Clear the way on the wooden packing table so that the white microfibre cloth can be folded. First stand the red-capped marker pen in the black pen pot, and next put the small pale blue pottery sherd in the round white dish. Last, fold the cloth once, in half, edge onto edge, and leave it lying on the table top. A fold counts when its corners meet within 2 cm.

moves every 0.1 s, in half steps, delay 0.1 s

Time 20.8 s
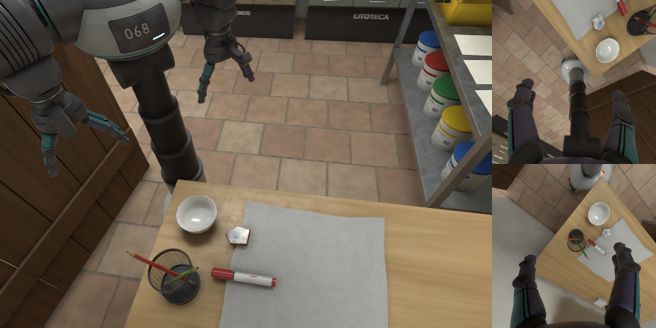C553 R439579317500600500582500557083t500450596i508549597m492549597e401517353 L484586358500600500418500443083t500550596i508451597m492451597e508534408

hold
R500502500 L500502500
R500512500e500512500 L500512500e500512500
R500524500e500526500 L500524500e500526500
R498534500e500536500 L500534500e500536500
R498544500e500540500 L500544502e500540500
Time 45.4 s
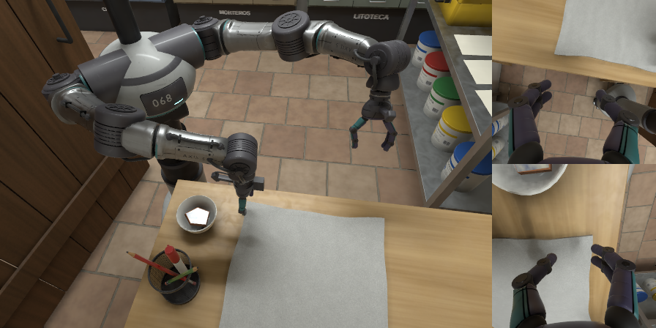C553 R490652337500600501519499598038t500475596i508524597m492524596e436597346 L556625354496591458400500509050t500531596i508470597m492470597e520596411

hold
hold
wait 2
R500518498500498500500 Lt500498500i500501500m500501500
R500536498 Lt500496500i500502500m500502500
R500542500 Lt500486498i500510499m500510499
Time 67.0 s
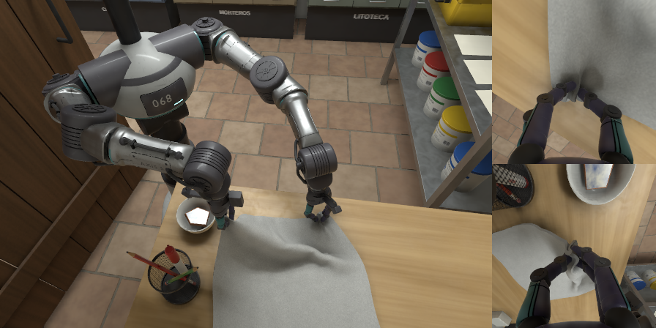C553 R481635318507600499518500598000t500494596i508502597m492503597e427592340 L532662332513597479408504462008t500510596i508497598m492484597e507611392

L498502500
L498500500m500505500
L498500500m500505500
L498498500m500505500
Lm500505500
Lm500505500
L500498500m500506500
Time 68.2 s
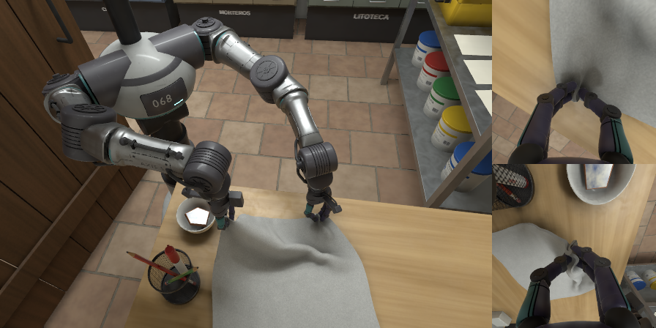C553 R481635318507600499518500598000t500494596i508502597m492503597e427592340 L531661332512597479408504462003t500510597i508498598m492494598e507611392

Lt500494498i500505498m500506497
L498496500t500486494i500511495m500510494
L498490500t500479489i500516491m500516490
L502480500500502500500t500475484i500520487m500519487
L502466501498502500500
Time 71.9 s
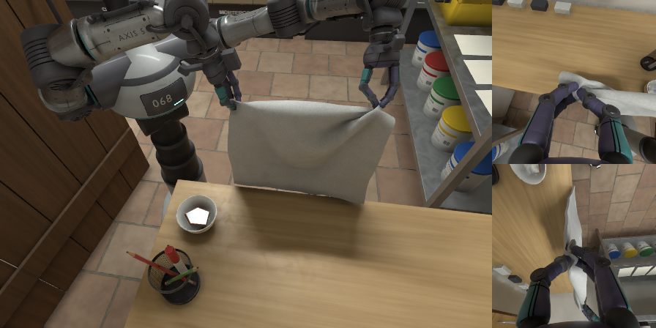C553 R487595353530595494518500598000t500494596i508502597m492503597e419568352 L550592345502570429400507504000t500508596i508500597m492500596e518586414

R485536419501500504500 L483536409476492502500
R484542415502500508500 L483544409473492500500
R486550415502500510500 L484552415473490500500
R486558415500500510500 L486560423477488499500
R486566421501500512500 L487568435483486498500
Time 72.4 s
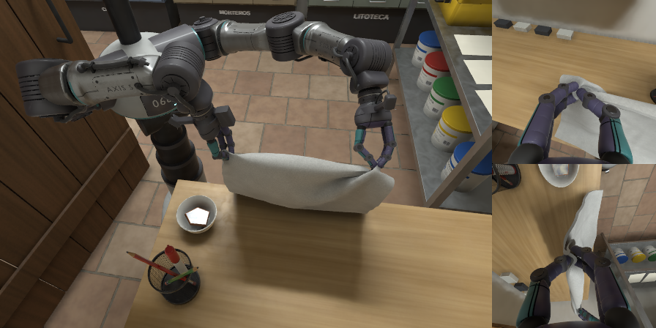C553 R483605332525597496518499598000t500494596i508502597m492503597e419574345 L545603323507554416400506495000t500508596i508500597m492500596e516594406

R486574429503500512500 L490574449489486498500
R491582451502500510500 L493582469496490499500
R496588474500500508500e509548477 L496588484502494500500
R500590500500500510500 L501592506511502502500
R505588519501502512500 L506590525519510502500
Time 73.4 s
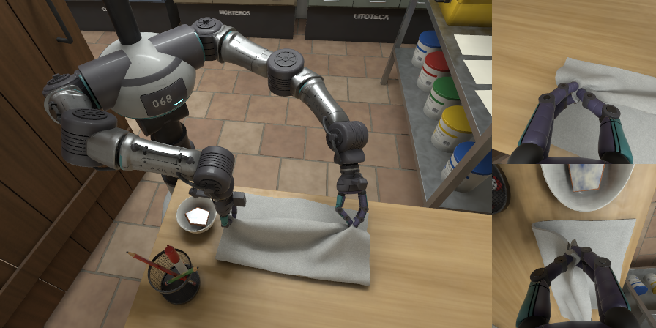C553 R482647326503600500518500598000t500494596i508502597m492502597e427594339 L545646322504569427400507501000t500508596i508500597m492500596e516613402

R503514522 L502516524515508501500
R500508510500500502500 L501506512508504500500
L499502504
hold
hold
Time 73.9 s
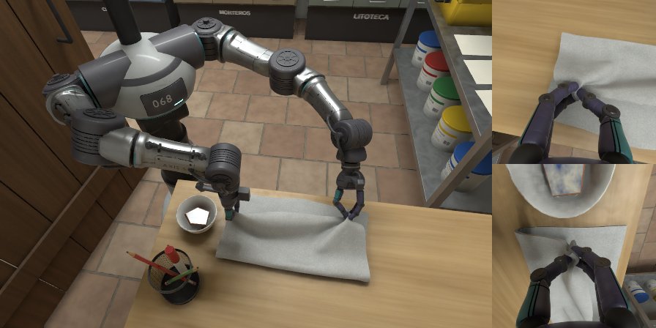C553 R482650330500600500518500598000t500494596i508502597m492502597e429595340 L545650327501575434400507507000t500508596i508500597m492500596e516613403

hold
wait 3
R499500502506500499500 L500502500500500492500
R499502506514502497500 L500504502502500483500
R500506510524502496500 L499504506504502474500
R499508513532502495500e501514494 L500506508505502468500e512476518
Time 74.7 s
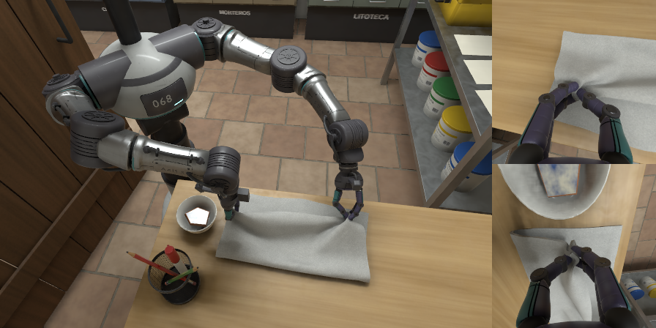C553 R482651331502600508519492598000t500494596i508502597m492502597e428596339 L545651327507576435401515507000t500508596i508500597m492500596e517612404

R497508513533502492500e490528484 L500508508504502466500
R497506513533502492500 L497510507504502466500
R497508513534502494500 L499510506504502464500
R499510515533502492500 L500508508504504464500
R499510513533502492500 L500508508504504466500
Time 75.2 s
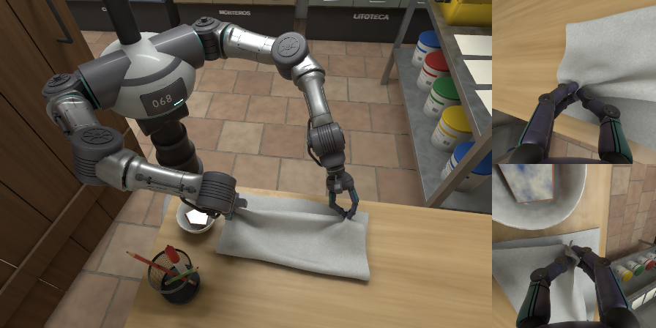C553 R482653336508592538519461590000t500495596i508502597m492503597e426603336 L546653329530572437412546510000t500508596i508499597m492500596e519606407

R497508513534502494500 L499508506504502466500
R497508515534502494500 L499508506504502464500
R497510513533502492500t500533466 L502508508504502464500
R496508511527502494500 L503506505503500470500
R498506509519500495500i500470474m500472476 L503504503503500479500i500519487
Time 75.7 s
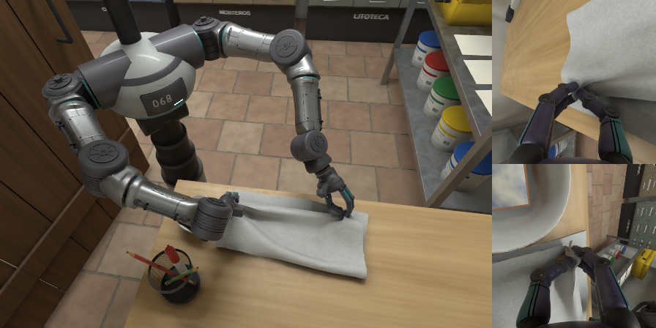C553 R482655339516575564517434573000t500495595i508502597m492503597e426612335 L546656331550561439431571515000t500508596i508499597m492500596e519604407

R499502504510500498500t500526479i500478484m500480485 Lt500485491i500511493m500509494
R499500502t500507494i500499496m500499496 L502500501499500496500t500499498i500495498m500494499
Rt500488500i500515499m500514499 Lt500510500i500484499m500483500
Rt500484501i500517499m500516500 Lt500512501i500482500m500482500
Rt500482501i500517499m500515500 Lt500513501i500484500m500485500
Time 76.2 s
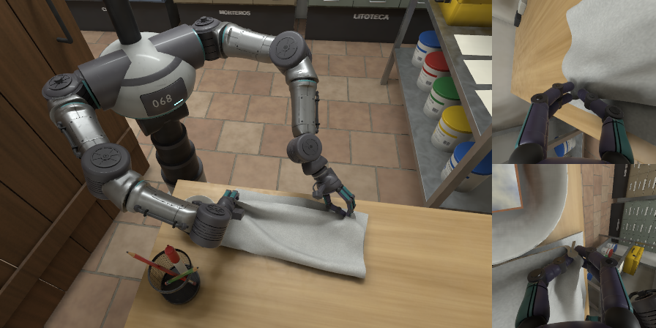C553 R482656340517570569516429569007t500491594i508509596m492510596e426615336 L546656331554558439436575515009t500512595i508492596m492491596e519605407

Rt500490501i500509500m500508500 Lt500506500i500492500m500493500
Rt500498500i500502500m500502500 L500500500t500502500i500498500
Ri500499501 Lt500499500
hold
Rm500499500
Ri500499500
hold
R500498500t500498500i500502500m500502500 L500498500t500502500i500498500m500498500
R500490500 L500490500
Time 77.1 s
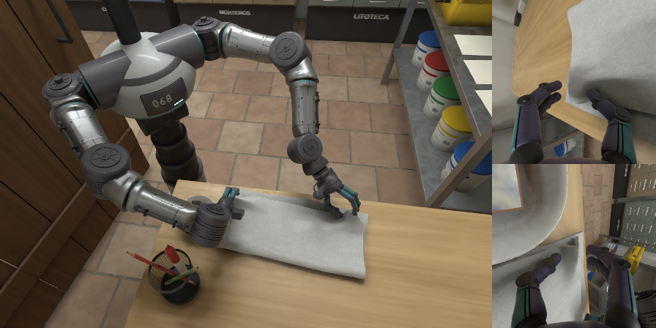C553 R482656340517571569516429569028t500480596i508519597m492519596e426615335 L546656331554558439436575515027t500520596i508481597m492481596e519605406

R500480502 L500478502
R501466504495500503500t500496500i500505500m500505500 L503466503501500506500t500505500i500495500m500496500
R503458505489500505500t500493500i500508500m500508500 L506458507503500512500t500508500i500492500m500493500
R506458509481500505500t500490500i500510500m500510500 L511458512506500519500t500510500i500489500m500490500
R507462513472500504500t500490500i500509500m500509500 L516462515508498527500t500510500i500490500m500490500
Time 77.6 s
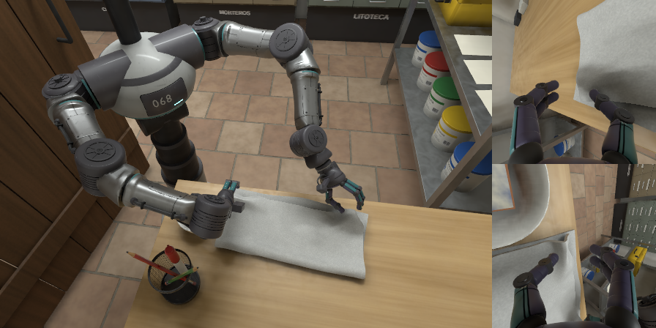C553 R482648341515575564518434573040t500474596i508525597m492525597e425607335 L547648332550562440432571517039t500526596i508475597m492475596e519598409

R510464516469500507500 L520462516507498531500
R512464516467500508500t500497500 L521464518506500534500
R512466516467500508500 L519468518506502534500t500501500
R509470514471500507500m500501500 L516470517507502531500
R509478510477500505500 L511476512505500523500
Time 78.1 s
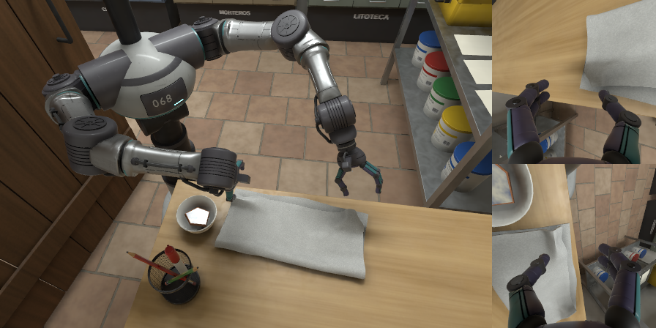C553 R485640344510590542521457588055t500466596i508533597m492532597e426596338 L552640336532577444415549520056t500534596i508467597m492467596e520596412

R506486509484500504500 L506486507504500516500
R503492503e503498503 L503494503
L500496500500500502500
R498500500500500500500
hold
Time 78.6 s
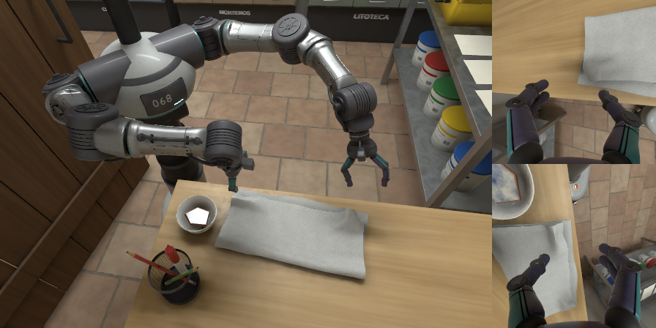C553 R486636346507595530522469592055t500466596i508533597m492533597e428592340 L553636338522582447410537521056t500534596i508467597m492467596e520598411

hold
R497520505 L498504500499504496500
R494542512 L496506501498510490500
R493558514 L496510501496514484500
R491568516 L494512501497520478500
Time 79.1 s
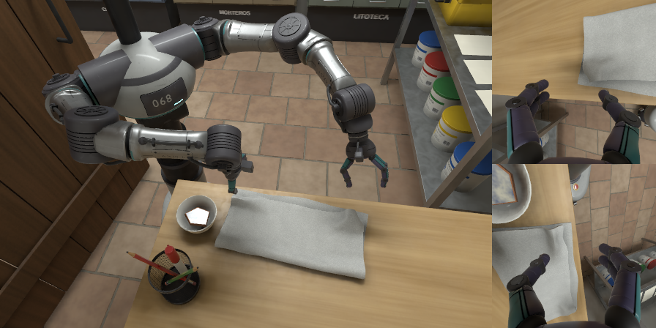C553 R485643347507595530522469592055t500466596i508533597m492533597e427595339 L553637338523580445413542525056t500534596i508467597m492467596e521598413

R495562515 L492514502496524474500
R499550513 L494516501494524473500
R501536512 L492516502494524473500
R502526510 L492516502496524472500
R503516512 L492516502496524472500
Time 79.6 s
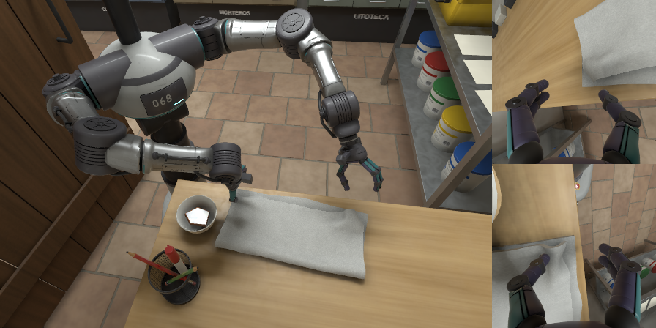C553 R485656351507595530522469592055t500466596i508533597m492533597e428599338 L551641338528572436431561538056t500534596i508467597m492467596e523598417

R504508516 L494518499496524472500
R504498516 L494516499496526472500
R503488514 L494516501496526472500
R504472507 L494518501496524472500
R501458496 L492518500494522475500
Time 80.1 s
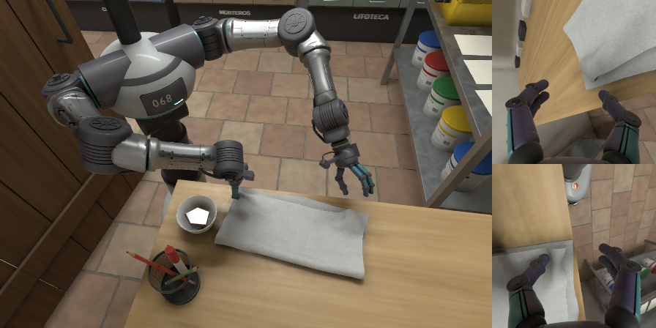C553 R486657355507595530522469592056t500466596i508533597m492533597e430599340 L550646338529560426463579549056t500534596i508467597m492467596e524600420

R501444477 L495518497495520479500
R500438463e491484498 L498520492496514484500
R500444463e494488499 L501524487498508490500
R499456469e499488502 L505524486
R500474484e500494502 L504518489
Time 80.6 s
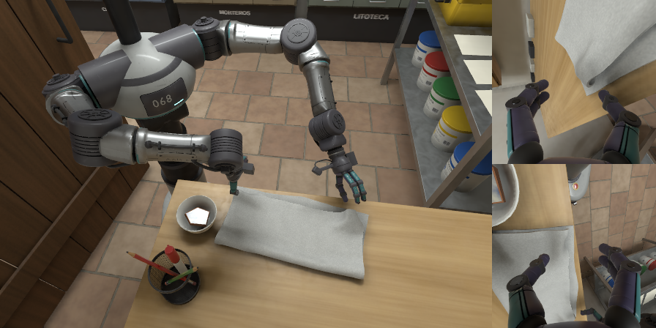C553 R486643348507595530522469592056t500466596i508533597m492533597e428595340 L549651336527553420482585550056t500534596i508467597m492467596e525606420

L502512491
hold
hold
hold
hold
L501498496
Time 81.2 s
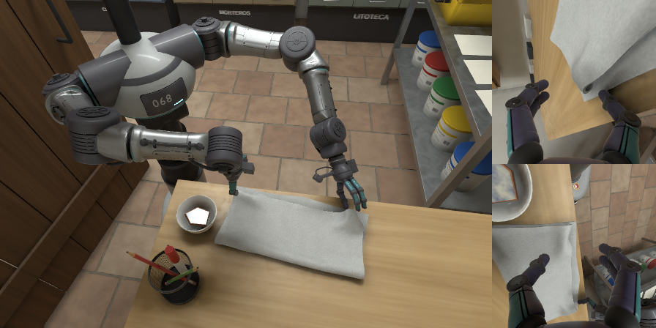C553 R486640346507595530522469592056t500466596i508533597m492533597e428594340 L549654334527553420482585550056t500534596i508467597m492467596e524609418

L502498489
L503500485
L504500481
L506500480
L506498482
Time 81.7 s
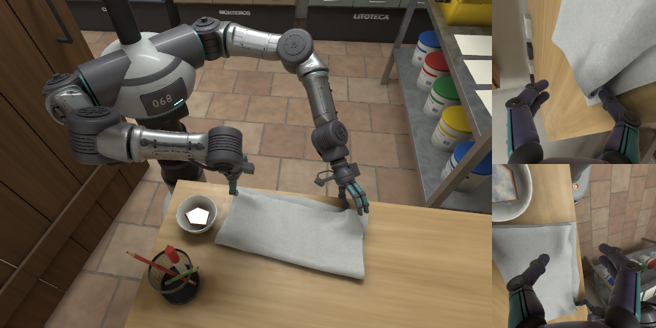C553 R486640346507595530522469592056t500466596i508533597m492533597e428594340 L550654331527553420482585550056t500534596i508467597m492467596e522607412

L509498484
L513498487500496498500
L516498490500494498500
L519500492500494500500
L519498494498492500500
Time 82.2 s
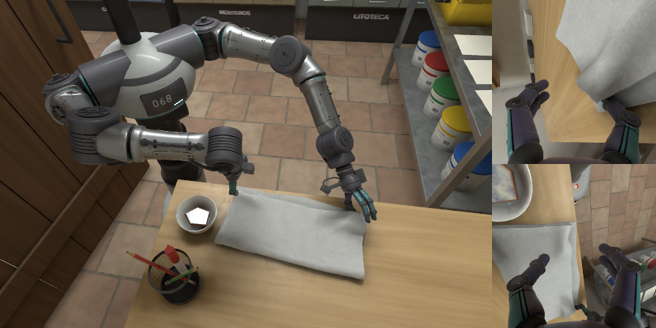C553 R486640346507595530522469592056t500466596i508533597m492533597e428594340 L554654327530553420481585549056t500534596i508467597m492467596e517606403

L519496495498490499500
L522498499498490499500
L522500499498490499500
L522498499498488499500
L523496501498490499500
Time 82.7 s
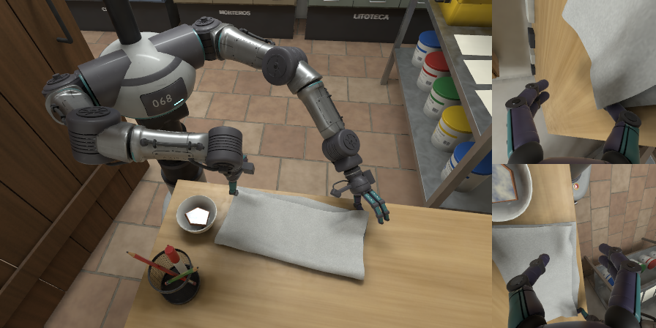C553 R486640346507595530522469592056t500466596i508533597m492533597e428594340 L559654326536551422478586546056t500534596i508467597m492467596e515608400

L521496503500492498500
L518490506
L513474511500498500500
L506460515499498504500
L492458518501492512500
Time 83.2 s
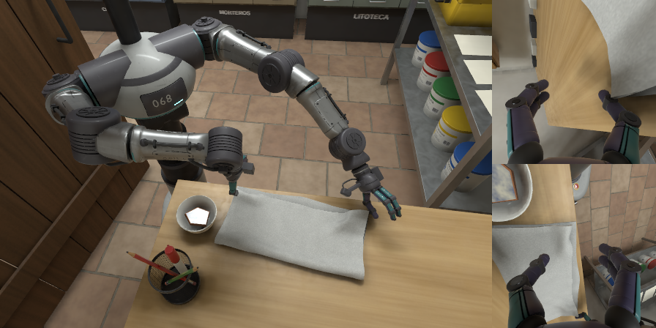C553 R486640346507595530522469592056t500466596i508533597m492533597e428594340 L564650328542550424476586544056t500534596i508467597m492467596e513605399

L478464521503488520500
L471468523504484526500
L471470523503482530500
L471472523503480532500
L471472525503480530500
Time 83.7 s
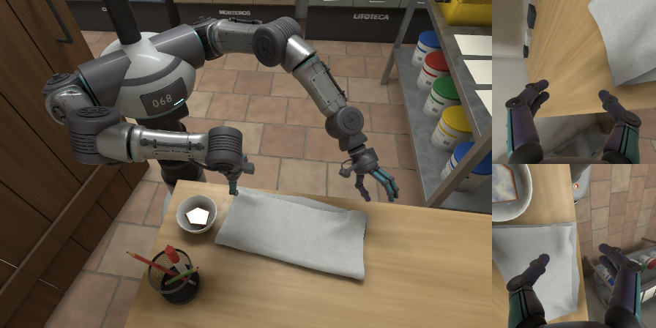C553 R486640346507595530522469592056t500466596i508533597m492533597e428594340 L559642333539560430455579542056t500534596i508467597m492467596e509590399

L474476522504482526500
L479482517503486522500
L488490509
L497496503501498504500
hold
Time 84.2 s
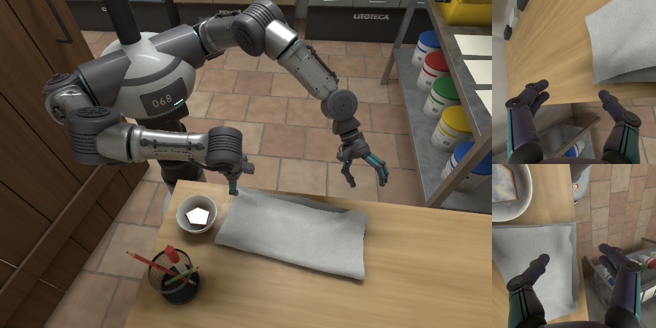C553 R486640346507595530522469592056t500466596i508533597m492533597e428594340 L553636338535570437434566536056t500534596i508467597m492467596e500581396

hold
hold
hold
hold
hold
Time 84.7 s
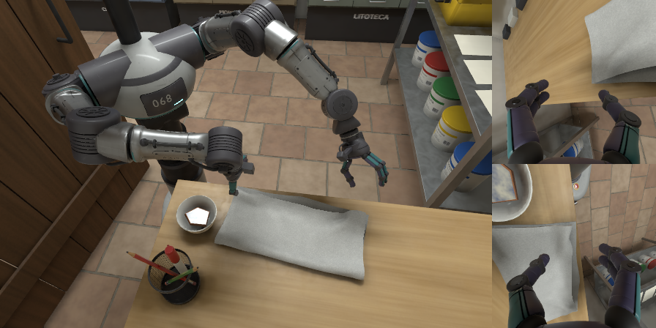C553 R486640346507595530522469592056t500466596i508533597m492533597e428594340 L553637338535570438433565536056t500534596i508467597m492467596e500581396

hold
hold
hold
hold
hold
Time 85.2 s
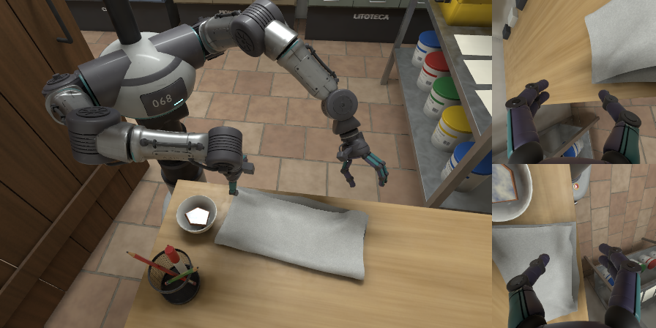C553 R486640346507595530522469592056t500466596i508533597m492533597e428594340 L553637338535570438433565536056t500534596i508467597m492467596e500581396

done
